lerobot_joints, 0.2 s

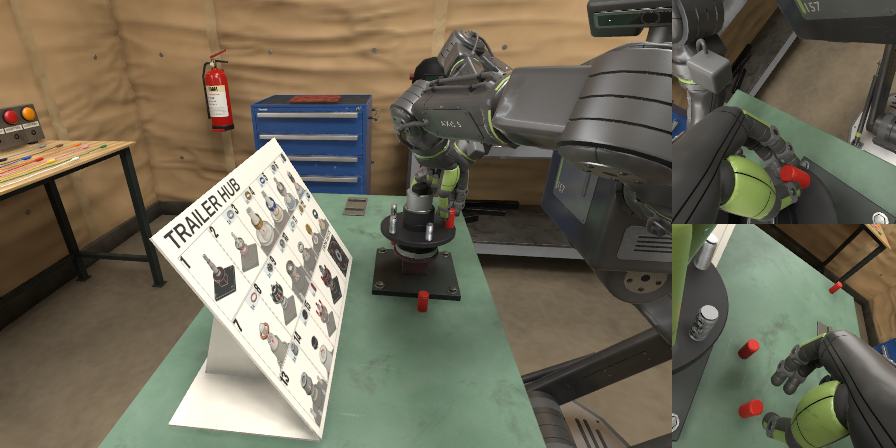R joints 125 21 -110 135 -101 84 -54, 354 -65 80, -2 -2 -100, 97 -25 -1, 26, tips 15 26 124, 24 67 126, 6 67 125, -10 40 66, -21 39 60. L joints -55 139 66 110 150 -65 -67, 334 85 143, -4 0 -100, 48 88 -2, 8, tips 14 -35 124, 24 -59 125, 6 -57 125, -10 -43 56, -22 -42 51. Torso joints 322. Base. Camera 428 748 423, 16 -89 -43, -99 -17 -2
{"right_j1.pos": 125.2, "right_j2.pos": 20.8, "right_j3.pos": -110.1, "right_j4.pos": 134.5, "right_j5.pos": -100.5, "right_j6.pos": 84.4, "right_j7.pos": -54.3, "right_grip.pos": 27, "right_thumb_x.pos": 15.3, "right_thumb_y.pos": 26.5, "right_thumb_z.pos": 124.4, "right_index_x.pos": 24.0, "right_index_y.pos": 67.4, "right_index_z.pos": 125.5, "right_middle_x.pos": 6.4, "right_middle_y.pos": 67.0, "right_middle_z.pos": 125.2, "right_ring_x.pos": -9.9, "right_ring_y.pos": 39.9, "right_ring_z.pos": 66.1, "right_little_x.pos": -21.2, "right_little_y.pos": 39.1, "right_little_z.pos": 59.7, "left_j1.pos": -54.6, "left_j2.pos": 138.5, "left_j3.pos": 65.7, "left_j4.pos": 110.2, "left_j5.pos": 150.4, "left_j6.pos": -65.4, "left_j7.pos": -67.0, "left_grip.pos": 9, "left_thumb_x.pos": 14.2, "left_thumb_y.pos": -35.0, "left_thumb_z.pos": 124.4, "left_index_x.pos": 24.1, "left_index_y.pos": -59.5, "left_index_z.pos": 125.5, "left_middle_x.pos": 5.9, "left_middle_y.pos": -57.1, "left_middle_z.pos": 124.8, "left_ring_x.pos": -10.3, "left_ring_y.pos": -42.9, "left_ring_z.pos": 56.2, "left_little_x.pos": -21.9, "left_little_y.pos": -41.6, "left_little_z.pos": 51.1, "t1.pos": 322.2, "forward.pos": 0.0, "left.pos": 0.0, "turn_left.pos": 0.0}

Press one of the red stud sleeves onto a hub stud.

{"right_j1.pos": 125.2, "right_j2.pos": 20.9, "right_j3.pos": -110.1, "right_j4.pos": 134.4, "right_j5.pos": -100.6, "right_j6.pos": 84.4, "right_j7.pos": -54.5, "right_grip.pos": 27, "right_thumb_x.pos": 15.1, "right_thumb_y.pos": 27.2, "right_thumb_z.pos": 123.9, "right_index_x.pos": 23.9, "right_index_y.pos": 67.5, "right_index_z.pos": 125.5, "right_middle_x.pos": 6.9, "right_middle_y.pos": 67.5, "right_middle_z.pos": 125.6, "right_ring_x.pos": -9.9, "right_ring_y.pos": 39.9, "right_ring_z.pos": 66.1, "right_little_x.pos": -21.0, "right_little_y.pos": 39.1, "right_little_z.pos": 59.7, "left_j1.pos": -55.4, "left_j2.pos": 138.6, "left_j3.pos": 65.1, "left_j4.pos": 110.6, "left_j5.pos": 149.7, "left_j6.pos": -64.6, "left_j7.pos": -67.4, "left_grip.pos": 0, "left_thumb_x.pos": 17.3, "left_thumb_y.pos": -54.5, "left_thumb_z.pos": 117.5, "left_index_x.pos": 21.6, "left_index_y.pos": -47.7, "left_index_z.pos": 121.3, "left_middle_x.pos": 5.8, "left_middle_y.pos": -51.3, "left_middle_z.pos": 122.5, "left_ring_x.pos": -10.6, "left_ring_y.pos": -42.4, "left_ring_z.pos": 55.7, "left_little_x.pos": -21.5, "left_little_y.pos": -41.6, "left_little_z.pos": 51.0, "t1.pos": 322.1, "forward.pos": 0.1, "left.pos": 0.1, "turn_left.pos": 0.0}
